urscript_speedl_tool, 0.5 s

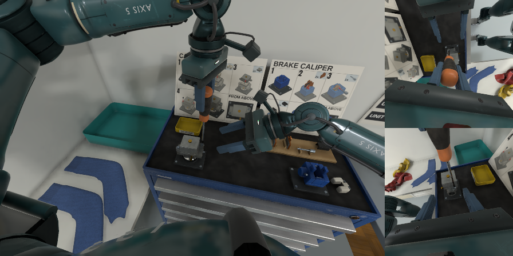R 88 346 311, -81 55 18, 21 0 98, 66. L 30 236 335, 2 100 2, -56 3 -83, 29. Base. Head 15 44. Camera 473, 0 70 72, 100 0 0

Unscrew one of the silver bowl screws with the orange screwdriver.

speedl(in_tool([0.000, 0.000, 0.000, 0.00, 0.00, 0.00]), a=5) # right
rq_move(103) # right
speedl(in_tool([-0.002, -0.007, -0.001, -0.03, 0.04, 2.23]), a=5) # left
rq_move(255) # left
set_base([0.000, 0.000, 0.000])
set_head([0.00, 0.00])
